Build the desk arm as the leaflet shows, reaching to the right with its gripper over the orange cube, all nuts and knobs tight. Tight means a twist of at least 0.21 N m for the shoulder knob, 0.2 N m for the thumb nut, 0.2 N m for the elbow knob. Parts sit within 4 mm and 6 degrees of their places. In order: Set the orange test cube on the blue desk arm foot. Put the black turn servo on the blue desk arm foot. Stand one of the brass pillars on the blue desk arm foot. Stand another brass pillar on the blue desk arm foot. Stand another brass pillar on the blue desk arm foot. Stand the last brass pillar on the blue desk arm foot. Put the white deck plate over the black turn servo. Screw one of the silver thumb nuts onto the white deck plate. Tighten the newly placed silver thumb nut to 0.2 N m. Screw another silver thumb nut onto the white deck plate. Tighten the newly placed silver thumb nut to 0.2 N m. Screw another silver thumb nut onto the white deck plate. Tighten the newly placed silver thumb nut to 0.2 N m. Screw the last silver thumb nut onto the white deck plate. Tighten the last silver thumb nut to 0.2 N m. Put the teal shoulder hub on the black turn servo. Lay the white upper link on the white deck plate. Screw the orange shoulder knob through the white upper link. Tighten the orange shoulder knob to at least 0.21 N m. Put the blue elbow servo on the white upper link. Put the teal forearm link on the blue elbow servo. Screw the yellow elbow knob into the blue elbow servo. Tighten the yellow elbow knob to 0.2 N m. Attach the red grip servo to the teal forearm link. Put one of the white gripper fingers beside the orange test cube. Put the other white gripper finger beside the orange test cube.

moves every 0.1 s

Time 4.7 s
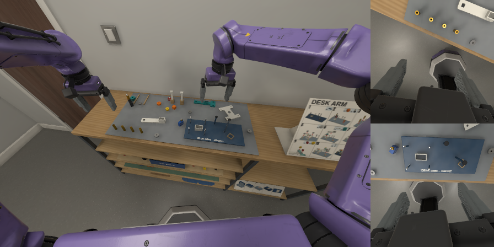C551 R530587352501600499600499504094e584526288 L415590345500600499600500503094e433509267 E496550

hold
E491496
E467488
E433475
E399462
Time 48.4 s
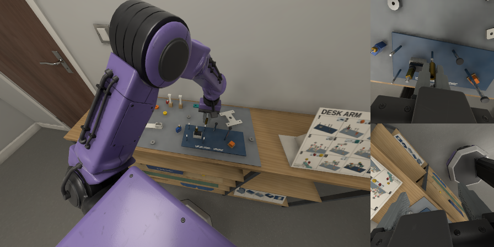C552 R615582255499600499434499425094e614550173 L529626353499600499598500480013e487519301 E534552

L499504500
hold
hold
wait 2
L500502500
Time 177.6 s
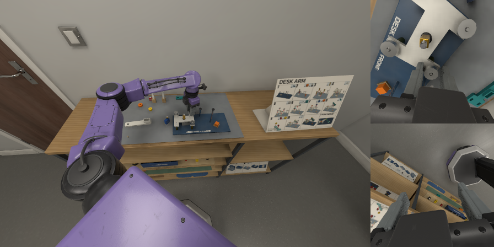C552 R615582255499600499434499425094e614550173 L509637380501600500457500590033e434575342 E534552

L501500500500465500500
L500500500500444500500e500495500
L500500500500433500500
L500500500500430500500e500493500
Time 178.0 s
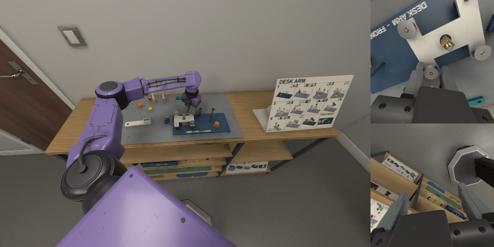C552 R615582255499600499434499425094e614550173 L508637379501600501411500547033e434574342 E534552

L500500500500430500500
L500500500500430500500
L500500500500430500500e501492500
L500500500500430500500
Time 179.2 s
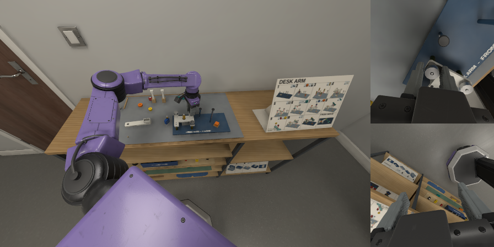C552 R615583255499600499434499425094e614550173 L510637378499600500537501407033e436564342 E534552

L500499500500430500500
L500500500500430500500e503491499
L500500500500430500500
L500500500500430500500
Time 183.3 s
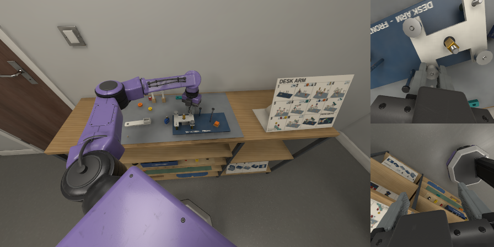C552 R615582255499600499434499425094e614550173 L508637379501600501412500548023e434573342 E534552

L499499501500558500500
L499499500500535500500
hold
L499499500500503500500
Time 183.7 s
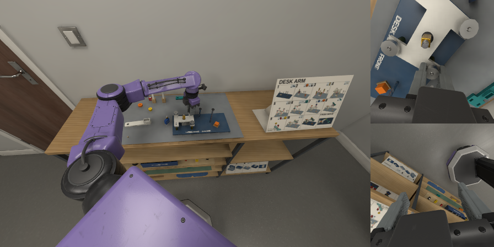C552 R615583255499600499434499425094e614550173 L509637380501600500456500590023e434576342 E534552

hold
hold
L500499500500500500515
L500499500500500500510
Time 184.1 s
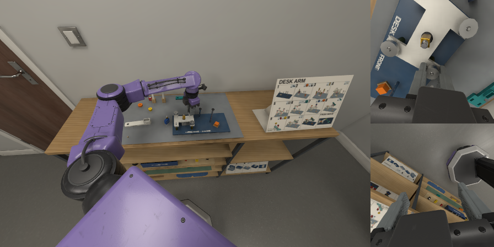C552 R615583255499600499434499425094e614550173 L509637380501600500457500590025e434576342 E534552

hold
L500500500
L500500500500487500500
L500500500500464500500
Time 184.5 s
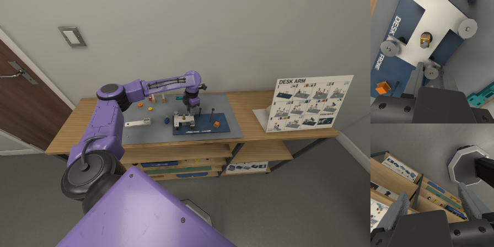C552 R615583255499600499434499425094e614550173 L509637380501600500457500590033e434576342 E534552

L500500500500443500500e500494500
L500500500500432500500
L500500500500430500500
L500500500500429500500e500492500
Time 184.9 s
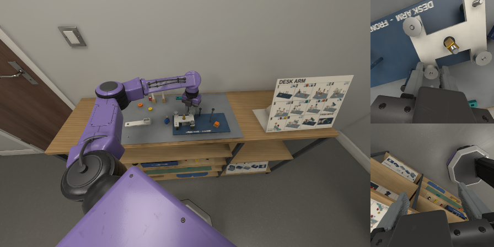C552 R615583255499600499434499425094e614550173 L508637379501600501407500536033e434573342 E534552

L500500499500429500500
L500500499500429500500
L500499500500429500500e501492500
L500499500500429500500
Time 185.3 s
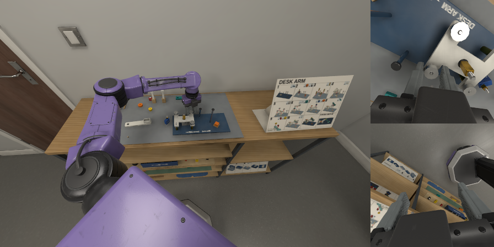C552 R615583255499600499434499425094e614550173 L508637379500600501407500463033e434570342 E534552

L500500500500429500500
L500500500500429500500e503490500
L500500500500429500500
L500500500500429500500
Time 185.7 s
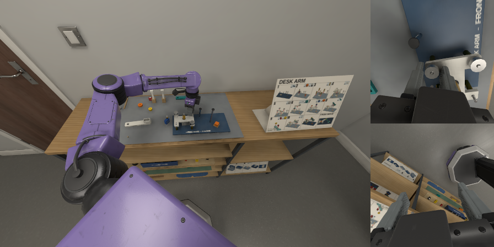C552 R615582255499600499434499425094e614550173 L509637378499600501477501403033e435567342 E534552

L500499500500429500500e502489499
L500499500500428500500
L500500500500428500500e502491499
L500500500500429499500
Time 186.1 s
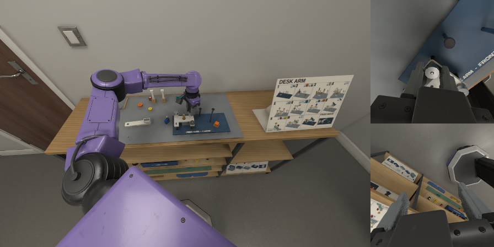C552 R615582255499600499434499425094e614550173 L510637378499600500550501414033e436563342 E534552

L500500500500429499500
L500500500500429499500e504489499
L500499500499429500500
L500500500499429500500e504489498
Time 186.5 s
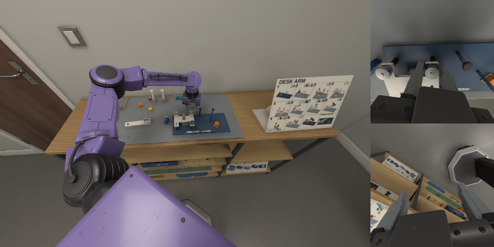C552 R615583255499600499434499425094e614550173 L510637379500600500600500492033e437559342 E534552

L500499500500442500500
L500500500500465500500
L500499500500486500467
hold
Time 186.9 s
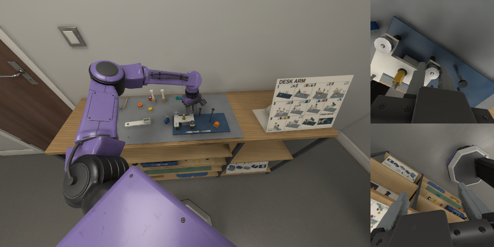C552 R615583255499600499434499425094e614550173 L510637380500600499590500543024e439556341 E534552

hold
L499500500500500500500
L499500500500513500500
L499500500500536500500e496508501
L499500500500557500500
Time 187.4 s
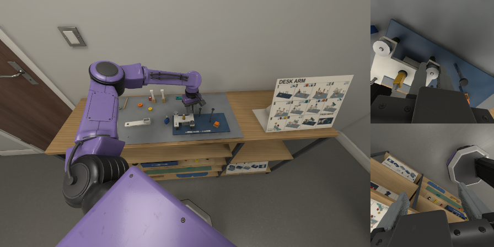C552 R615583255499600499434499425094e614550173 L510637379500600499593500536023e438557341 E534552

L499500500500567500500e494515502
L499500500500570500500
L499499500500571500500
L499499500500571500500e495513501
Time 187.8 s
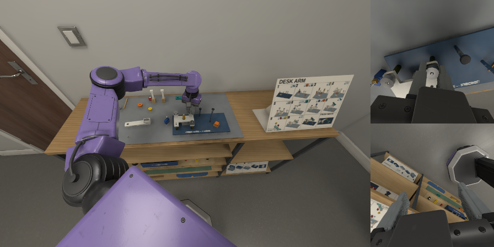C552 R615582255499600499434499425094e614550173 L510637379499600499587500450023e437561342 E534552

L499499500500571500500
L499499500500571500500
L499500500500571500500e497512501
L499500500500571500500
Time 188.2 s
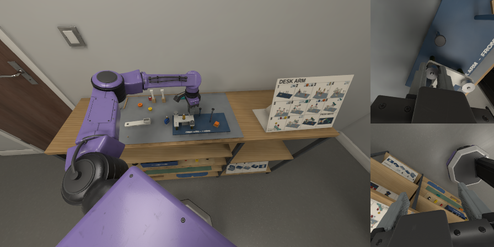C552 R615582255499600499434499425094e614550173 L509637378499600500519500402023e435565342 E534552

L499499500500571500500
L499499500500571500500e497510500
L499499500500571500500
L499499500500571500500
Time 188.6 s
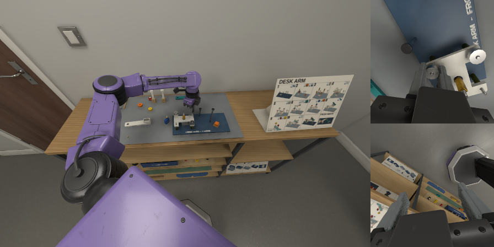C552 R615583255499600499434499425094e614550173 L509637378499600501438500421023e435569342 E534552

L499499500500572500500e498509500
L499499500500572500500
L499499500500571500500e497512500
L499499500500571500500
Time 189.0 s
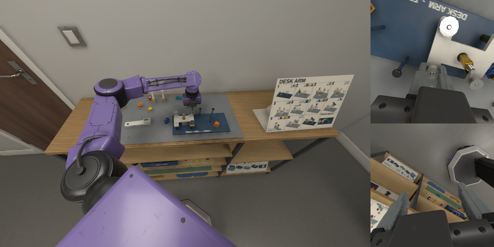C552 R615582255499600499434499425094e614550173 L508637379500600501400500496023e434572342 E534552

L499499500500571500500
L499499500500571500500e499509499
L499499500500571500500
L499499500500558500500
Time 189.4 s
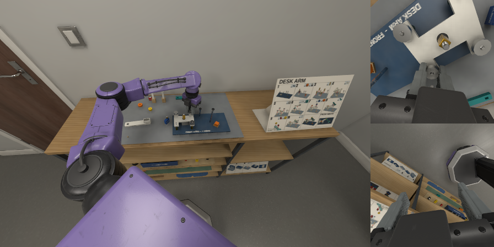C552 R615582255499600499434499425094e614550173 L508637380501600501431500572023e434575342 E534552

L499499500500536500500
hold
hold
hold
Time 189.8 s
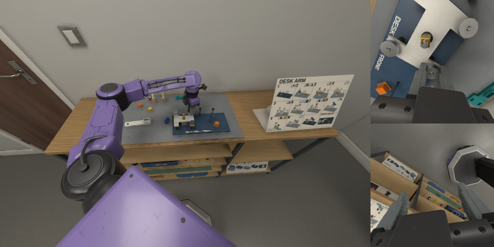C552 R615582255499600499434499425094e614550173 L509637380501600500457500590023e434576342 E534552

hold
L499499500500499500514
L499499500500499500510
hold
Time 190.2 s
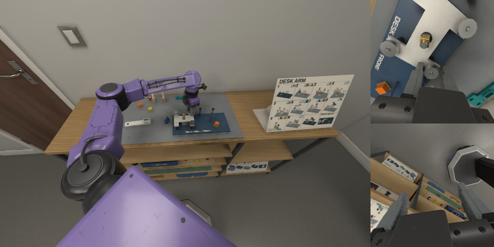C552 R615582255499600499434499425094e614550173 L508637380501600500457500590033e434575342 E534552

L500500500500500500500
L501500500500487500500
L501500500500465500500e501498500
L501500500500443500500
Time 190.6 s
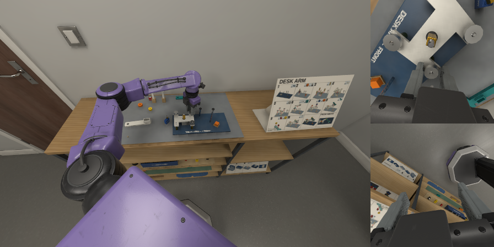C552 R615582255499600499434499425094e614550173 L508637380501600501437500578033e434575342 E534552

L500500499500432500500
L500500500500429500500e500492500
L500499500500429500500
L500499500500429500500
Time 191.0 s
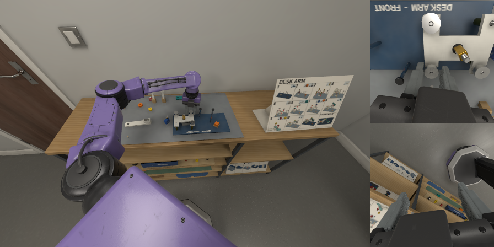C552 R615583255499600499434499425094e614550173 L508637379500600501400500505033e434573342 E534552

L500500500500429500500e501492500
L500500500500429500500
L499500500500429500500
L500499500500429500500e502491500
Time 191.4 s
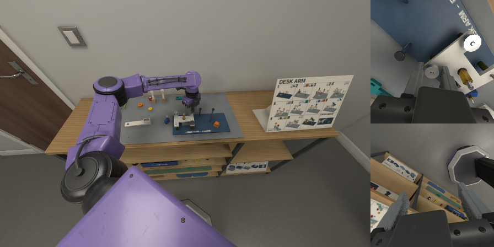C552 R615583255499600499434499425094e614550173 L508637378500600501424500435033e435569342 E534552

L500500499500429500500
L500500499500429500500
L500500500500429500500e501490499
L500499500500429500500
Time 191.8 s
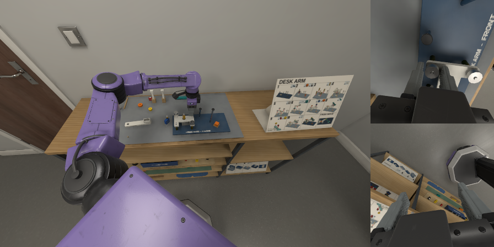C552 R615583255499600499434499425094e614550173 L509637378499600501499501400033e435566342 E534552

L500500500500429500500e502491499
L500500500500429500500
L500500500500429500500e503490499
L500499500500429499500
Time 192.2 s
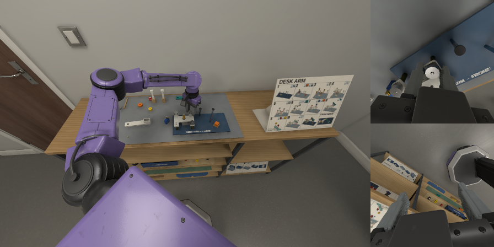C552 R615582255499600499434499425094e614550173 L510637378499600500581501442033e436562342 E534552

L500499500500429499500e503490499
L500499500500429500500
L500500500500429500500
L500500500500441500500e504489498
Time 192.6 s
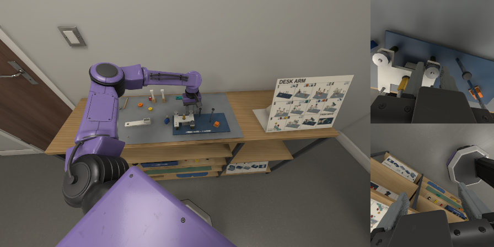C552 R615582255499600499434499425094e614550173 L510637379500600499597500523033e438558341 E534552

L500500500500464500500
L500500499500485500467
hold
L500500500
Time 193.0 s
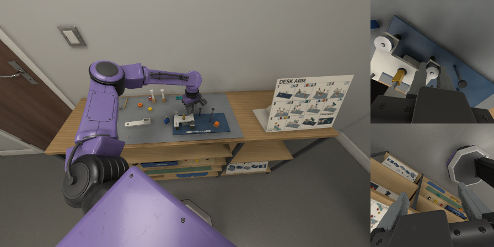C552 R615582255499600499434499425094e614550173 L510637379500600499590500544023e439556341 E534552

L499500500500501500500
L499500500500514500500
L499500500500537500500
L499500500500558500500e495512502
